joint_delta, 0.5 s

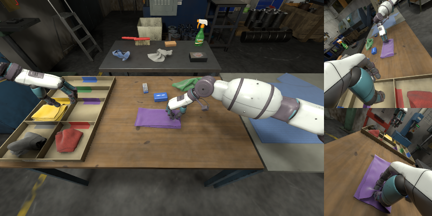R joints 86 49 -79 109 87 -52 -31, 620 -77 832, 0 0 -100, 13 99 0, 0, tips 22 50 152, 30 71 154, 6 70 153. L joints 92 86 -71 107 116 -62 -53, 585 451 995, 0 0 -100, -41 91 0, 41, tips 21 -27 154, 30 -89 155, 6 -89 155. Torso joints 457. Base. Head 0 50. Camera 205 0 1410, 64 0 -77, 0 -100 0

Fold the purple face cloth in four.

R499507502505503499497521t500486502i499508501m500510502 Lt500500500i500500500m500500500 B500500500 E499500
